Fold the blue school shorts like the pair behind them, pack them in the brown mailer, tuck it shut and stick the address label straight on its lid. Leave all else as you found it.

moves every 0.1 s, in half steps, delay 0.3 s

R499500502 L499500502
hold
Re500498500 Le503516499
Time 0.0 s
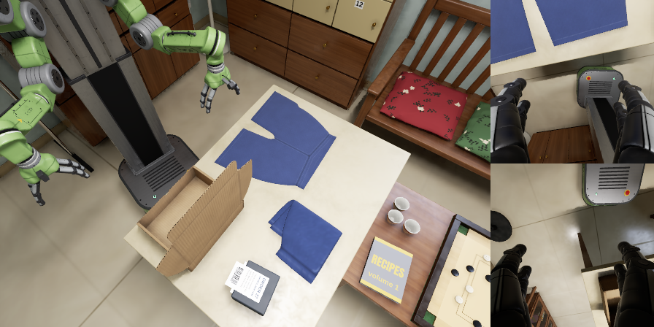C559 R349701352500600499576500565126t518426647i518574647m482574647r482426647e333658424 L471707449502600500423502437126t518574647i518426647m482426647r482574647e406660488

Le500500500
Re500502500
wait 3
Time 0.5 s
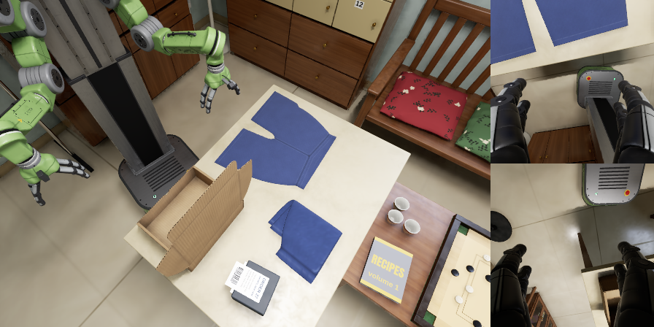C559 R349701352500600500576500565126t518426647i518574647m482574647r482426647e333657425 L471707449502600500423502437126t518574647i518426647m482426647r482574647e407661488

L500498500500502500500t500499500i500501500m500501500r500499500
R507498499500498500500t500506500i500494500m500494500r500506500 L502496496500508500500t500494500i500506500m500506500r500494500
R520496497500496500500t500512500i500489500m500489500r500511500 L503494490500516500500t500488500i500512500m500512500r500488500
R531494494500494500500t500511500i500489500m500489500r500511500 L504492484500524500500t500489500i500511500m500511500r500489500
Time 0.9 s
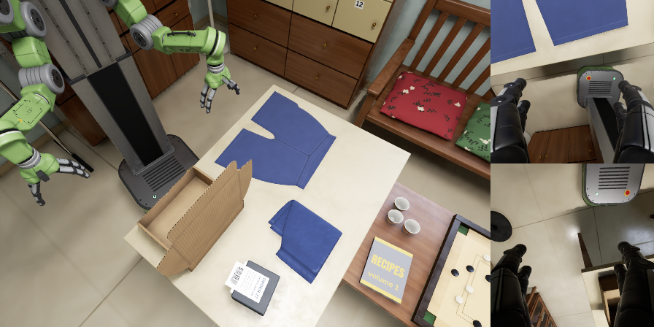C559 R349701352500600499576500565126t518426647i518574647m482574647r482426647e333658424 L471707449502600500423502437126t518574647i518426647m482426647r482574647e407660488

R539494491500492500500t500509499i500490499m500490499r500510499 L506490480500532500500t500491500i500511500m500511500r500489500
R542494493500490500500t500506500i500489500m500489500r500511500 L508490477500536500500t500494500i500511500m500511500r500489500
R543494496498490499500t500505500i500489500m500489500r500511500 L507490474500538500500t500495500i500511500m500511500r500489500
R542494497499490497500t500505500i500488500m500488500r500512500 L506490476500538500500t500495500i500511500m500511500r500489500
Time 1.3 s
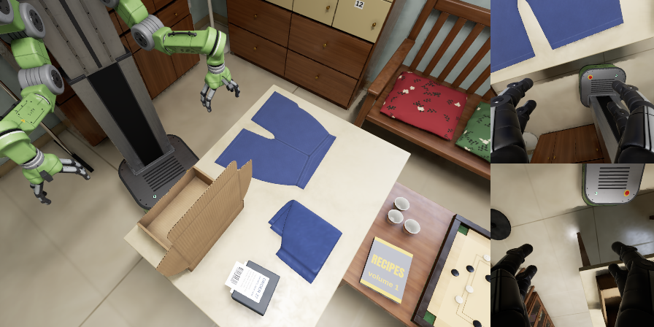C559 R352700351500600500574500567110t518437647i518563647m482563647r482437647e334658422 L472706447502600500416502445110t518563647i518437647m482437647r482563647e408660487

R542496497501490498500t500507500i500489500m500489500r500511500 L506490480500536500500t500493500i500511500m500511500r500489500
R542496497500490500500t500508500i500489500m500489500r500511500 L506490480497536501500t500492500i500511500m500511500r500489500
R541494499498490499500t500508500i500490500m500490500r500510500 L504490480497536501500t500492500i500511500m500511500r500489500
R539494503499490497500t500509500i500495500m500495500r500505500 L507490479500536500500t500491500i500505500m500505500r500495500
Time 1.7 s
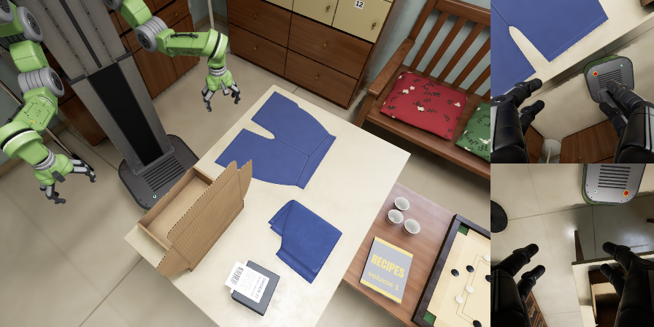C559 R362699349500600499569501572089t518445647i518550647m482550647r482450647e335658419 L473704442502600500405502470089t518555647i518450647m482450647r482550647e412660484

R539492503501490498500t500509500i500496500m500496500r500504500 L507492479500536500500t500491500i500504500m500504500r500496500
R537494504500490500500t500509500 L504492480500538500500t500491500
R536494505498490499500t500506499i500485497m500485497r500515497 L504490480500538500500t500494499i500514498m500514498r500486498
R533496511501490498500t500501500i500499500m500499500r500501500 L505490482500536500500t500499500i500501500m500501500r500499500
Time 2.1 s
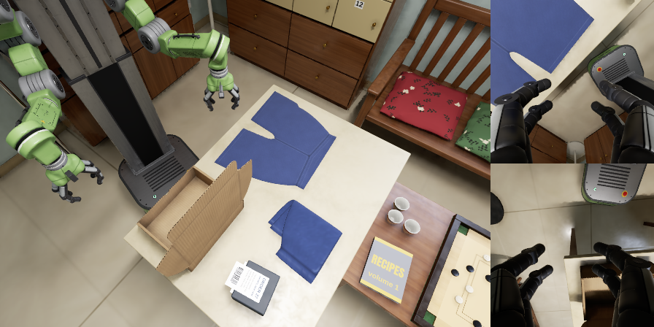C559 R370698349500600499564501577067t518455647i518538647m482538647r482462647e337657415 L474702437502600499400502496067t518545647i518462647m482462647r482538647e415660482

R531494514501490498500t500501500 L503490481498536499500t500499500e511490488
R528494515500490500500 L503490481498536499500e510488489
R526494519498490499500 L504488480498536499500e511488488
R523496521500492500500 L503490481500536500500
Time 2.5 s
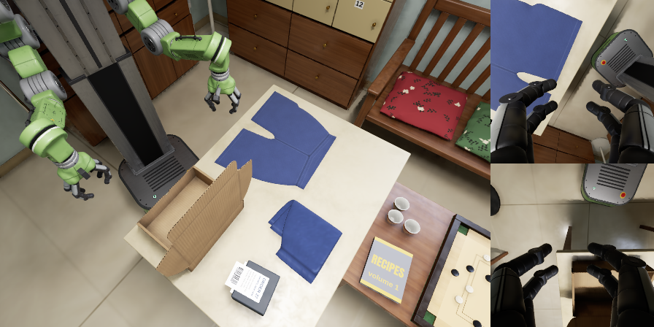C559 R378698350500600500558500581050t518464646i518530646m482530646r482470646e340657413 L476701433501600499403501523050t518536646i518470646m482470646r482530646e419659479

R523494521501492498500 L503492481500538500500
R524494524501492498500 L502492483500538500500
R524494524500492500500 L500492482500536500500
R524494524500492500500 L502490483500536500500
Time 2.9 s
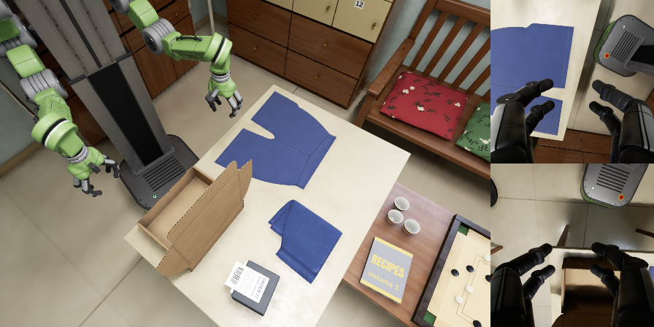C559 R384696353500600499553501585055t518464647i518535647m482535647r482465647e341656413 L477699429501600498412502548055t518536647i518465647m482465647r482535647e421657477

R525492522501492498500 L502492483500536500500
R525494522501492498500 L503492481498536499500
R525496522500492500500 L502492483500536500500
R524496524500494500500 L502490483500538500500
